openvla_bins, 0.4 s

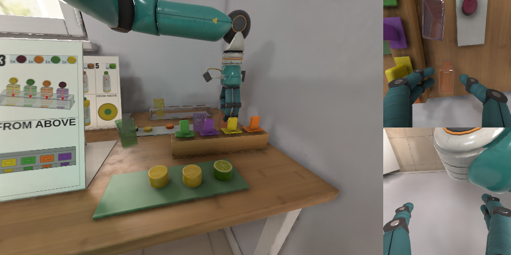R 218 -74 -377, 22 87 45, -21 -40 89, 126, tips 0 -75 146, 12 74 147, -12 74 147. L 116 -47 430, 0 91 41, -5 -41 91, 48, tips 0 33 145, 12 -32 147, -12 -32 147. Base. Head 52 24. Camera 210, 0 -91 -41

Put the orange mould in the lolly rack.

128 128 128 128 128 128 255 128 128 128 128 128 128 128 128 128 128 129 128 128 128 128 57 128 119 128 128 137 128 128 137 128 128 128 128 128 128
